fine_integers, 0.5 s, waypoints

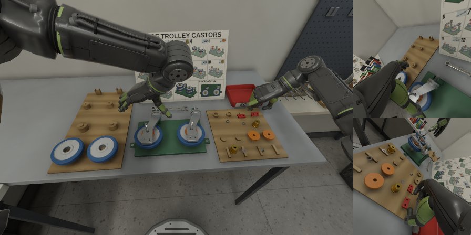R 553 -342 31, 11 2 -99, -9 100 1, 24, tips 16 20 106, 16 74 107, 6 43 75, -10 40 66, -22 39 60. L 444 94 138, 0 1 -100, -33 -94 -1, 96, tips 15 30 113, 21 -120 115, 4 -121 117, -12 -120 114, -28 -112 97. Base. Head 0 48. Camera 103 -3 489, 67 0 -75, 0 -100 0
55317,-34190,3059,-1374,30319,280,2381,1639,1993,10635,1648,7415,10733,623,4334,7472,-962,4020,6629,-2153,3887,6009,44399,9387,13808,-30887,5234,66,9600,1494,2976,11284,2074,-12038,11547,431,-12063,11698,-1241,-12034,11353,-2849,-11210,9671,0,0,0,11,8392

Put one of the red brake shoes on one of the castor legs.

55222,-34065,173,-1157,29468,216,1924,1639,2393,10635,1648,6915,10733,624,4334,7496,-968,3959,6577,-2131,3902,6024,42014,17213,11602,-28154,13890,-2,9600,1504,2535,11501,2071,-11037,12058,433,-11254,12148,-1249,-11438,11739,-2849,-11110,9771,2,-15,-2,40,8372
